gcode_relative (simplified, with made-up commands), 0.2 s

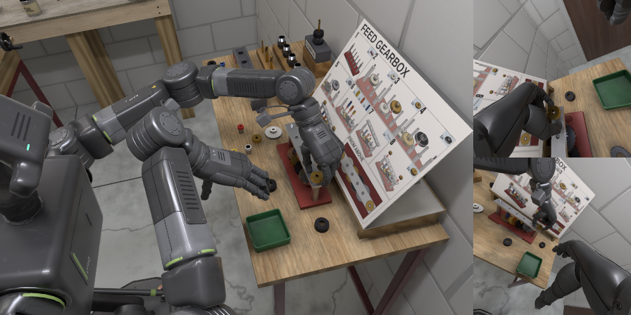R 437 10 210, 0 0 -100, 100 0 0, 96, tips 15 -12 123, 21 106 124, 4 106 125, -13 107 122, -28 104 102. L 636 85 110, -1 0 -100, -42 91 0, 22, tips 14 -21 124, 15 -73 126, 6 -43 74, -10 -40 66, -22 -39 59. Base. Camera 440 -418 782, 2 67 -74, 98 -14 -10

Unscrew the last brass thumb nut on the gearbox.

T2 G91 G1 X0.3 Y0.1 Z0.0 A0.0 B-0.1 C-15.8 S21.9
